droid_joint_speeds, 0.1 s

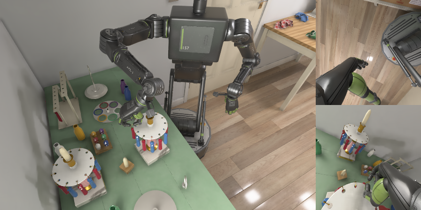R joints 102 31 -110 84 74 -100 127, 553 -249 978, -1 3 -100, 23 -97 -3, 4, tips 18 33 106, 18 58 108, 7 45 63, -10 43 56, -22 41 51. L joints -32 31 -13 126 16 -103 33, 85 268 698, -78 7 -62, -62 -19 76, 96, tips 15 12 123, 21 -106 124, 4 -106 125, -13 -107 122, -28 -104 102. Torso joints 426. Base. Camera 1026 -65 1630, -68 -10 -73, -13 99 -1

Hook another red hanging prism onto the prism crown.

[-0.02, -0.04, 0.01, 0.01, 0.01, -0.02, 0.04, 1.00, 0.000, 0.000, 0.000, 0.000, 0.000, 0.000, 0.000, 0.000, 0.000, 0.000, 0.000, 0.000, 0.000, 0.000, 0.000, 0.00, 0.00, 0.00, 0.00, 0.00, 0.00, 0.00, 0.00, 0.000, 0.000, 0.000, 0.000, 0.000, 0.000, 0.000, 0.000, 0.000, 0.000, 0.000, 0.000, 0.000, 0.000, 0.000, 0.000, 0.000, 0.000, 0.00]
